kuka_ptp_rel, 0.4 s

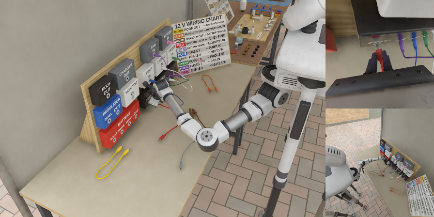R joints -59 67 75 99 107 73 141, 848 25 67, 44 -38 -82, 0 -91 42, 16. Torso joints 656. Base. Camera 145 1166 1051, 39 -69 -61, -88 -46 -4

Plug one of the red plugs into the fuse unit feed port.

PTP_REL {A1 0.41, A2 0.12, A3 -0.07, A4 -0.79, A5 -0.11, A6 -0.20, A7 0.36}
GRIP(0.2)
